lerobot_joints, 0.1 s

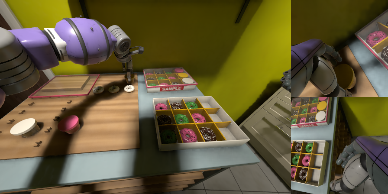R joints 133 84 -65 75 -63 111 -148, 411 -440 181, -41 68 -61, 81 -3 -59, 39, tips 15 20 124, 21 74 125, 4 74 125, -12 75 122. L joints 141 15 -104 62 77 -62 53, 732 51 54, 0 1 -100, -100 -1 0, 73, tips 15 -3 124, 24 -91 126, 7 -91 125, -10 -40 66. Torso joints 231. Base. Camera 221 -6 321, 76 -5 -65, -7 -100 0
{"right_j1.pos": 133.4, "right_j2.pos": 84.2, "right_j3.pos": -65.2, "right_j4.pos": 74.7, "right_j5.pos": -62.6, "right_j6.pos": 111.3, "right_j7.pos": -148.3, "right_grip.pos": 41, "right_thumb_x.pos": 14.7, "right_thumb_y.pos": 19.7, "right_thumb_z.pos": 124.4, "right_index_x.pos": 20.6, "right_index_y.pos": 73.8, "right_index_z.pos": 125.2, "right_middle_x.pos": 4.3, "right_middle_y.pos": 74.2, "right_middle_z.pos": 125.1, "right_ring_x.pos": -12.2, "right_ring_y.pos": 75.4, "right_ring_z.pos": 121.6, "left_j1.pos": 140.7, "left_j2.pos": 15.1, "left_j3.pos": -104.4, "left_j4.pos": 61.8, "left_j5.pos": 77.1, "left_j6.pos": -61.9, "left_j7.pos": 53.2, "left_grip.pos": 76, "left_thumb_x.pos": 15.0, "left_thumb_y.pos": -2.7, "left_thumb_z.pos": 124.3, "left_index_x.pos": 24.1, "left_index_y.pos": -90.8, "left_index_z.pos": 125.6, "left_middle_x.pos": 6.7, "left_middle_y.pos": -90.6, "left_middle_z.pos": 125.0, "left_ring_x.pos": -9.9, "left_ring_y.pos": -40.5, "left_ring_z.pos": 65.7, "t1.pos": 231.3, "forward.pos": 0.0, "left.pos": 0.0, "turn_left.pos": 0.0}

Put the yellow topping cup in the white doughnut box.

{"right_j1.pos": 133.4, "right_j2.pos": 84.2, "right_j3.pos": -65.2, "right_j4.pos": 74.6, "right_j5.pos": -62.6, "right_j6.pos": 111.3, "right_j7.pos": -148.3, "right_grip.pos": 41, "right_thumb_x.pos": 14.9, "right_thumb_y.pos": 19.7, "right_thumb_z.pos": 124.5, "right_index_x.pos": 20.5, "right_index_y.pos": 74.0, "right_index_z.pos": 125.2, "right_middle_x.pos": 4.3, "right_middle_y.pos": 74.1, "right_middle_z.pos": 125.3, "right_ring_x.pos": -12.2, "right_ring_y.pos": 75.4, "right_ring_z.pos": 121.6, "left_j1.pos": 140.4, "left_j2.pos": 15.1, "left_j3.pos": -104.5, "left_j4.pos": 62.0, "left_j5.pos": 76.8, "left_j6.pos": -61.7, "left_j7.pos": 53.4, "left_grip.pos": 77, "left_thumb_x.pos": 15.1, "left_thumb_y.pos": -2.6, "left_thumb_z.pos": 124.3, "left_index_x.pos": 24.1, "left_index_y.pos": -90.5, "left_index_z.pos": 125.6, "left_middle_x.pos": 6.7, "left_middle_y.pos": -90.4, "left_middle_z.pos": 125.0, "left_ring_x.pos": -9.8, "left_ring_y.pos": -40.5, "left_ring_z.pos": 65.0, "t1.pos": 231.3, "forward.pos": -0.2, "left.pos": 0.2, "turn_left.pos": 0.0}
